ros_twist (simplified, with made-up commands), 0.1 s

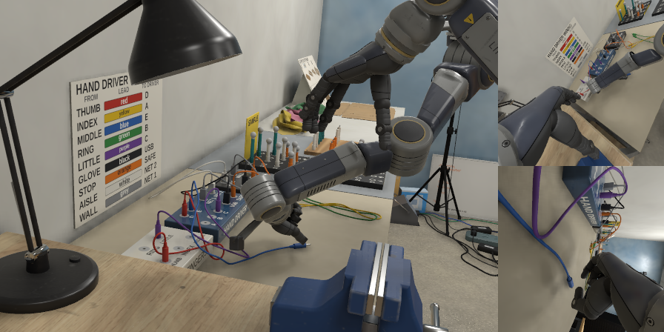R 453 -153 28, -74 -18 -64, 24 -97 0, 9, tips 18 30 107, 18 64 108, 6 44 74, -10 40 66, -21 39 60. L 480 169 338, 5 1 -100, -59 81 -2, 96, tips 15 12 123, 21 -106 124, 4 -106 125, -13 -107 122, -28 -104 102. Base. Camera 745 901 500, -15 -95 -28, -99 14 6

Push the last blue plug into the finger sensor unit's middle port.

right_twist: {linear: {x: -0.025, y: -0.007, z: -0.075}, angular: {x: 0.00, y: 0.00, z: 0.00}}
right_gripper: {position: 0.009}
right_thumb: {thumb_x: 0.000, thumb_y: 0.000, thumb_z: 0.000}
right_index: {index_x: 0.000, index_y: 0.000, index_z: 0.000}
right_middle: {middle_x: 0.000, middle_y: 0.000, middle_z: 0.000}
right_ring: {ring_x: 0.000, ring_y: 0.000, ring_z: 0.000}
right_little: {little_x: 0.000, little_y: 0.000, little_z: 0.000}
left_twist: {linear: {x: 0.000, y: 0.000, z: 0.000}, angular: {x: 0.00, y: 0.00, z: 0.00}}
left_gripper: {position: 0.096}
left_thumb: {thumb_x: 0.000, thumb_y: 0.000, thumb_z: 0.000}
left_index: {index_x: 0.000, index_y: 0.000, index_z: 0.000}
left_middle: {middle_x: 0.000, middle_y: 0.000, middle_z: 0.000}
left_ring: {ring_x: 0.000, ring_y: 0.000, ring_z: 0.000}
left_little: {little_x: 0.000, little_y: 0.000, little_z: 0.000}
cmd_vel: {linear: {x: 0.000, y: 0.000}, angular: {z: 0.00}}
